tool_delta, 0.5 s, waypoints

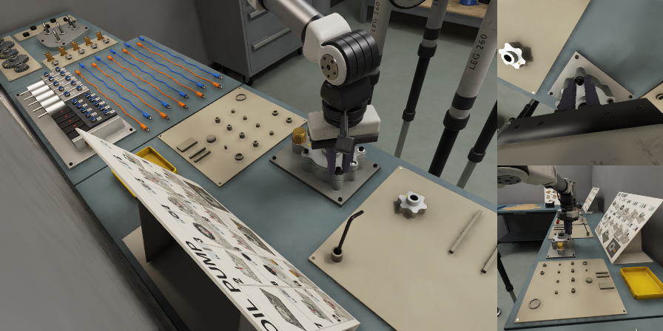R 116 462 434, 1 100 0, -100 1 -4, 16. Base. Camera 527, -9 71 70, 99 13 0

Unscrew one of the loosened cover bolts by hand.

R500500500500500500490
